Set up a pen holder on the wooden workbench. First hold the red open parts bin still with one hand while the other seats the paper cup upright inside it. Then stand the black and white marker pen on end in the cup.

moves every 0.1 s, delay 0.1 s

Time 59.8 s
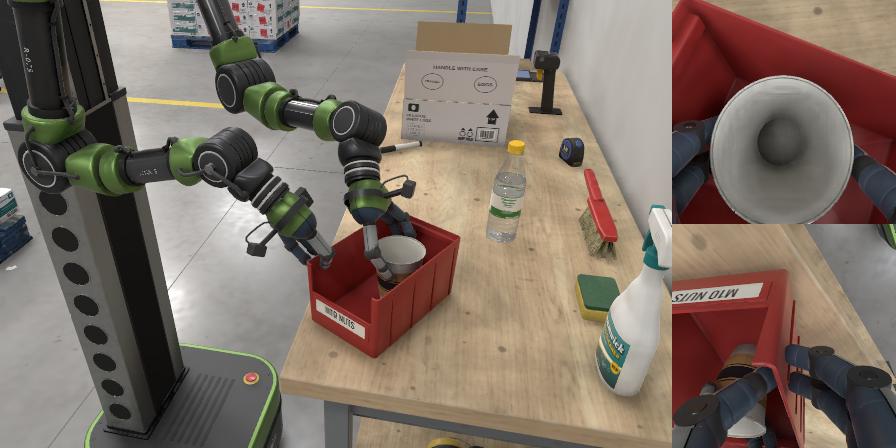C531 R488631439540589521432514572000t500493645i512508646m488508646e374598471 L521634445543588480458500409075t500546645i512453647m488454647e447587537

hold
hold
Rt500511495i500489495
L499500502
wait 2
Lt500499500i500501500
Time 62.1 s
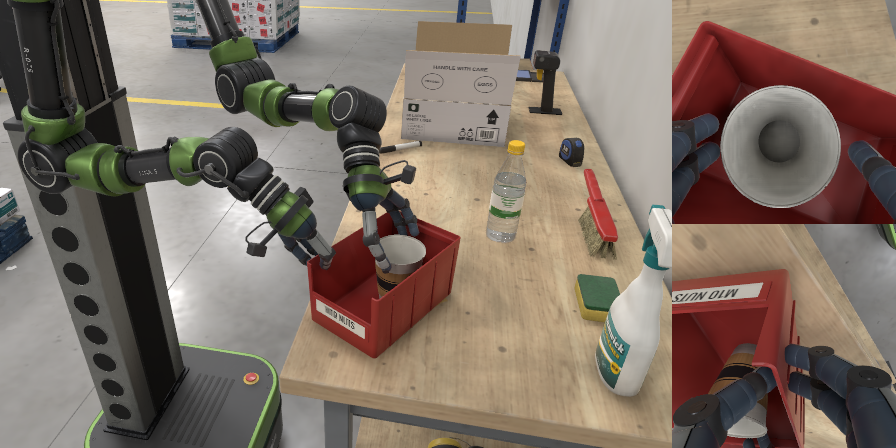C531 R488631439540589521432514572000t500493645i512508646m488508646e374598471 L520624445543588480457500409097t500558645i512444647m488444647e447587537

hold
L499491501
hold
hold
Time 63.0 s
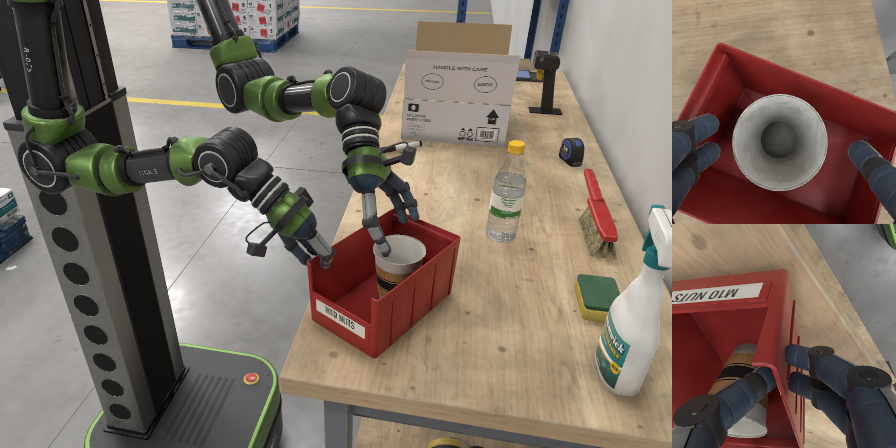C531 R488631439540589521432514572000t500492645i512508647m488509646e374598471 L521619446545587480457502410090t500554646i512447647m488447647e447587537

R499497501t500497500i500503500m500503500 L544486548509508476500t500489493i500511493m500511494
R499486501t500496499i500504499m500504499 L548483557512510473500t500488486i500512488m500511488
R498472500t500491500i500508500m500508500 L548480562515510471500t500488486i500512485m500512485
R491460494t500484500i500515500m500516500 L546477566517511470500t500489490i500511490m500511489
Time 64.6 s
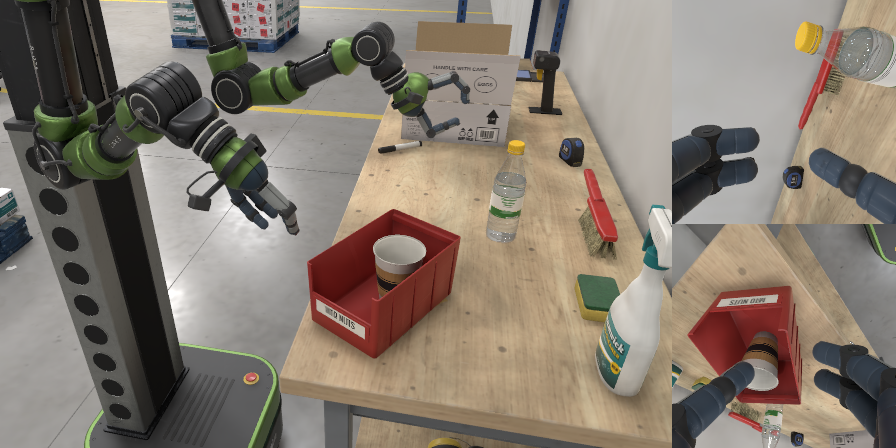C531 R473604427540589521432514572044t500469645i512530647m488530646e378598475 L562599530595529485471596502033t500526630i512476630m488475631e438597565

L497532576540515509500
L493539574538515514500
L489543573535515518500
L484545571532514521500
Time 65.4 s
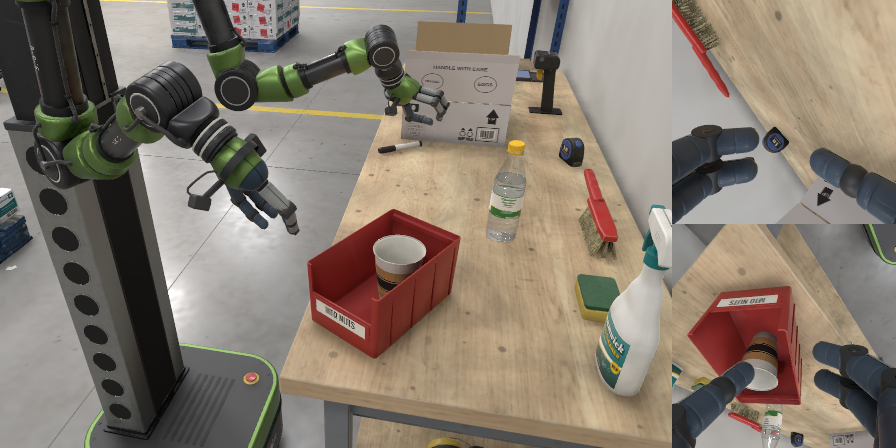C531 R473604427540589521432514572044t500469645i512530647m488530646e378598475 L555623575573568489460555573033t500526630i512475631m488475631e438597572

L462539562518512530500
L460534557515511529500
L459529552513510528500
L461523544510508525500
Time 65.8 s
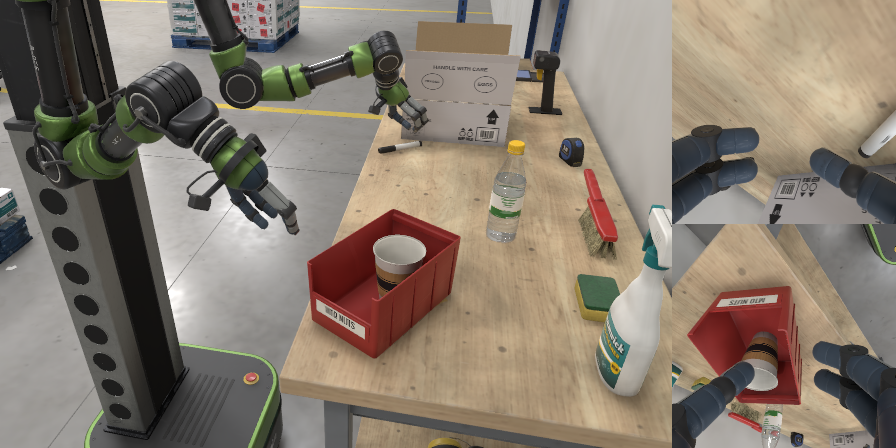C531 R473604427540589521432514572044t500469645i512530647m488530646e378598475 L543636595548588496458527587033t500526630i512475631m488475631e439597574

L464518538508507522500
L469514530505505518500
L475510524504504515500
L483506515502503510500
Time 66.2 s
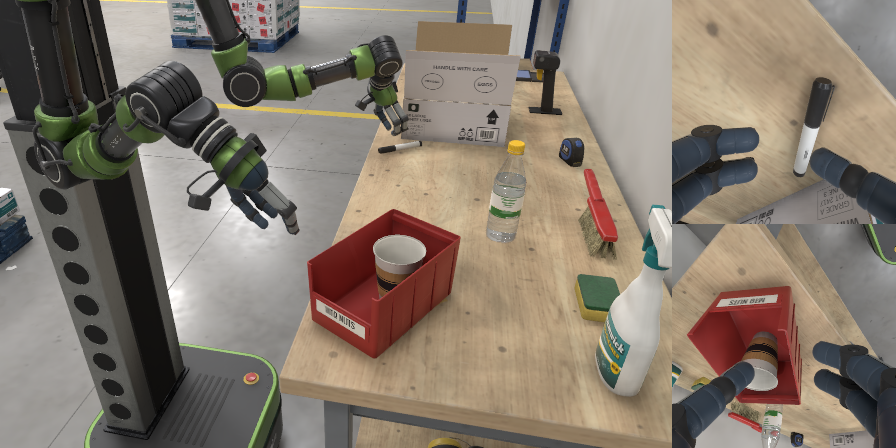C531 R473604427540589521432514572044t500469645i512530647m488530646e378598475 L531643607524597501461509592033t500526630i512475631m488475631e440596576

L490503508
hold
hold
hold
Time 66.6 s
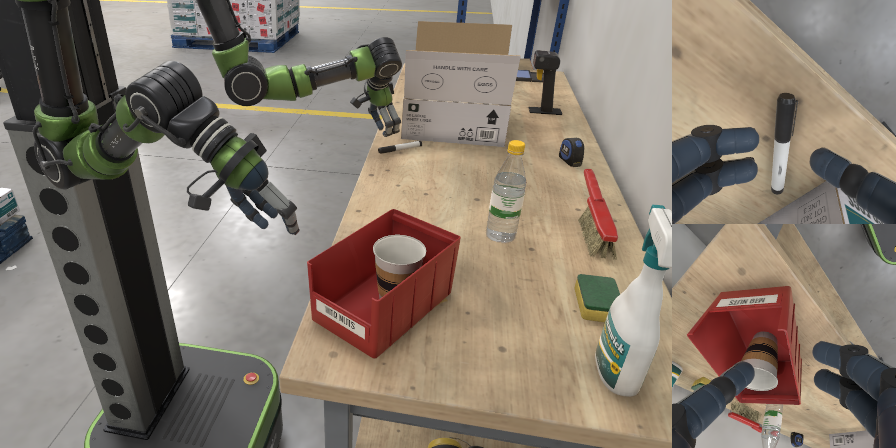C531 R473604427540589521432514572044t500469645i512530647m488530646e378598475 L529644609520598501462506592033t500526630i512475631m488475631e440596576

hold
hold
hold
L500499499
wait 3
L498508499
L498517499
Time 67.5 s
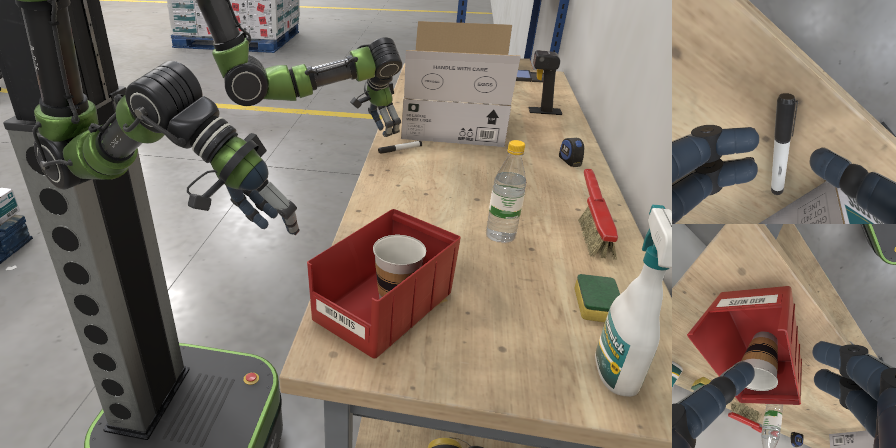C531 R473604427540589521432514572044t500469645i512530647m488530646e378598475 L529644609520598502462506592033t500526630i512475631m488475631e440596576

L497526498
L498530498501499500500
L498528498
L498525498
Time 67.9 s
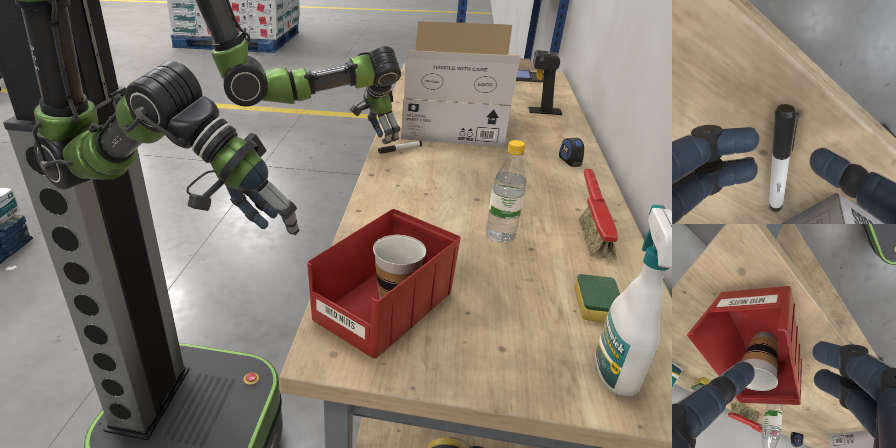C531 R473604427540589521432514572044t500469645i512530647m488530646e378598475 L529651609519598502462506592033t500526630i512475631m488475631e440596576

L498520499
L498515499
hold
hold
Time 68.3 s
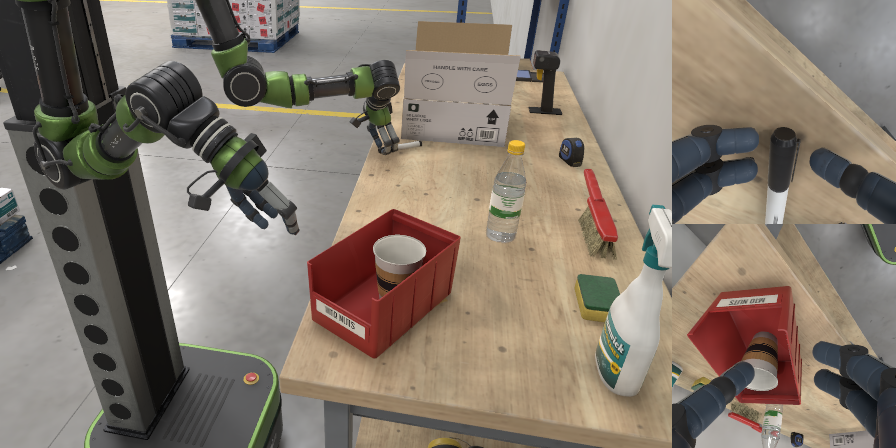C531 R473604427540589521432514572044t500469645i512530647m488530646e378598475 L529658608519598503461505592033t500526630i512475631m488475631e440596576

hold
hold
Lt500495500i500505500m500505500
hold
Lt500495500i500505500m500505500
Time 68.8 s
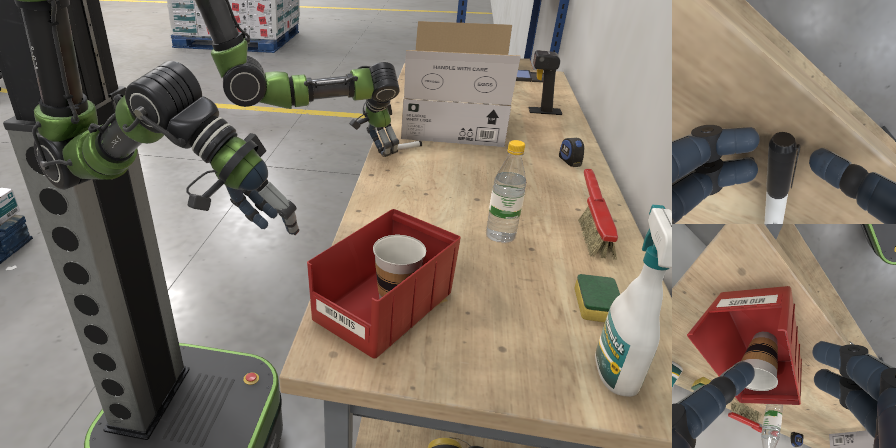C531 R473604427540589521432514572044t500469645i512530647m488530646e378598475 L529658608519598503461505592029t500524629i512477631m488477631e440596576

L499501500t500495500i500505500m500505500
Lt500496500i500505500m500505500
Lt500496501i500505500m500505500
Lt500496501i500505500m500505500
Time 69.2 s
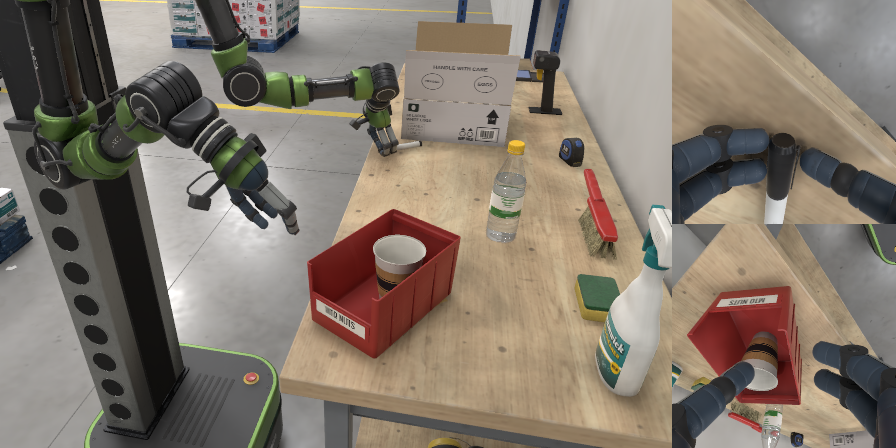C531 R473604427540589521432514572044t500469645i512530647m488530646e378598475 L529658608519598503461505592018t500518629i512483631m488483631e440596576

Lt500499499i500501499m500501499
Lt500496497i500503498m500503498
Lt500493496i500505497m500505497
L499497499t500493496
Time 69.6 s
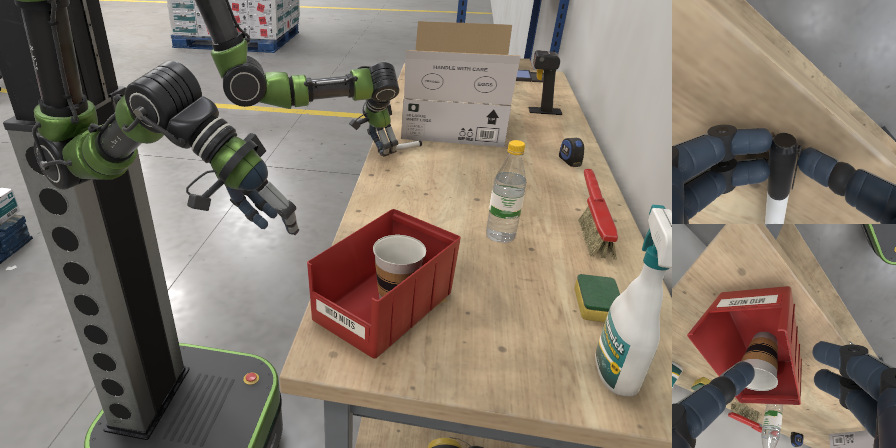C531 R473604427540589521432514572044t500469645i512530647m488530646e378598474 L529658608519598503461505592016t500517628i512484630m488484630e440596576

L499491499t500493497i500506498m500506498
L499483500t500494498i500505498m500505498
L499476500t500496498m500504498
L499473500
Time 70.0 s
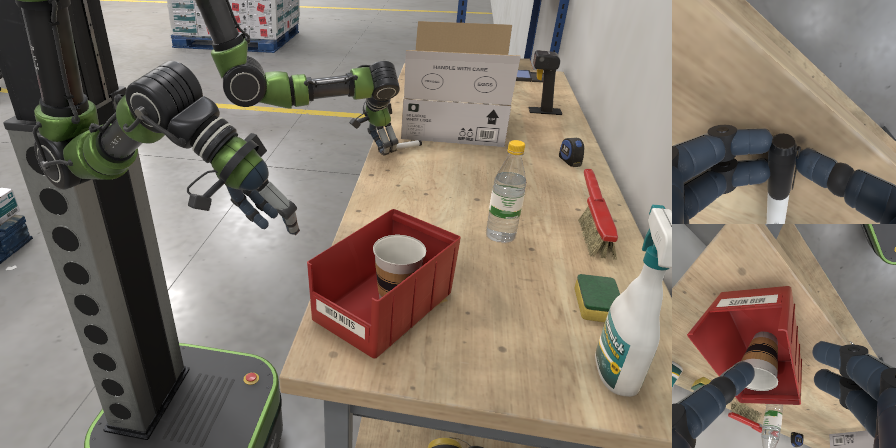C531 R473604427540589521432514572044t500469645i512530647m488530646e378598475 L529656608520598503461505592015t500516628i512484630m488484631e439597576

L499473500t500496498
L499479500i500504498
L499486500
hold
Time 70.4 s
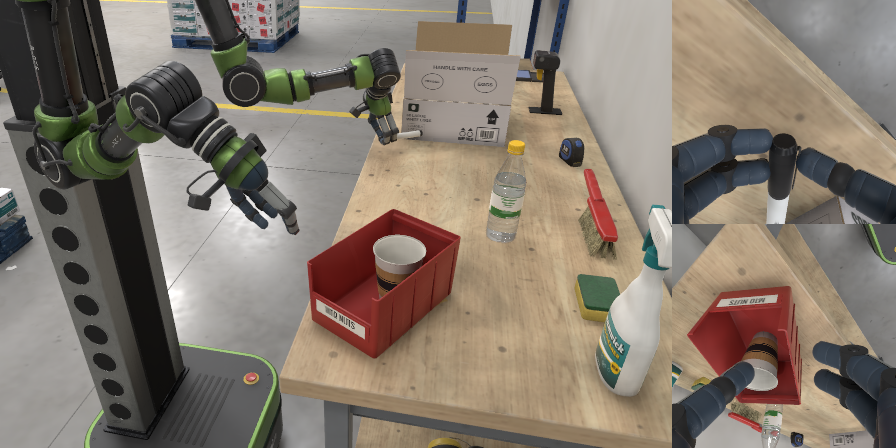C531 R473604427540589521432514572044t500469645i512530647m488530646e378598475 L529648608520598503461505592015t500517628i512484630m488485631e439596576

hold
hold
hold
L498490486
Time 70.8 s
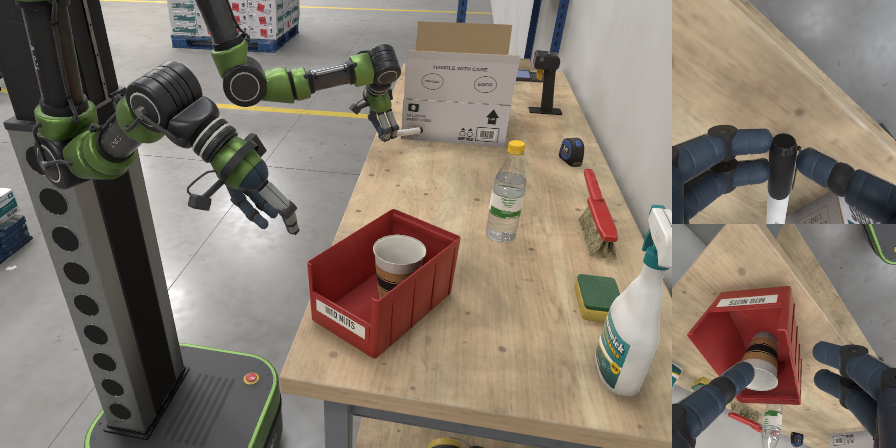C531 R473604427540589521432514572044t500469645i512530647m488530646e378598475 L528647608519598503461505592015t500517628i512484630m488485631e439596576

L496480471499500500500
L494468453499500499500
L495462442498500497500
L505462433494500490500t500495498i500505498m500505498
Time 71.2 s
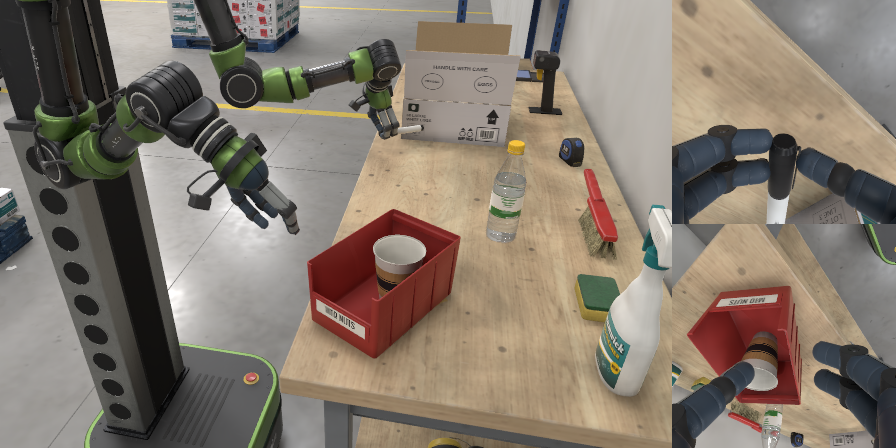C531 R473604427540589521432514572044t500469645i512530647m488530646e378598475 L528638595521598502461507592015t500517628i512484630m488485631e438597573

L517466429489500482500t500494497m500505497
L527469427483500476500t500493497i500506497m500506497
L532470427479499473500
L533468427475498472500
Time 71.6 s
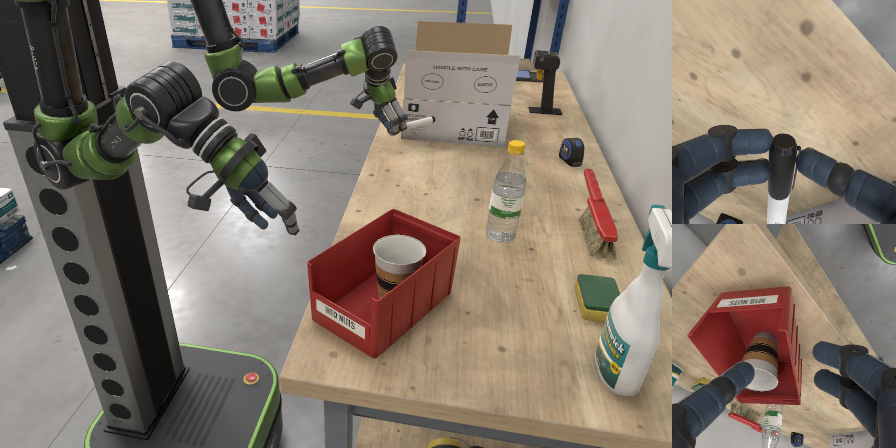C531 R473604427540589521432514572044t500469645i512530647m488530646e378598475 L535630575541591490464526590015t500516628i512484630m488485630e435598571

L532466427472497472500
L528462427469496474500
L523459427467495476500
L518456427465495479500
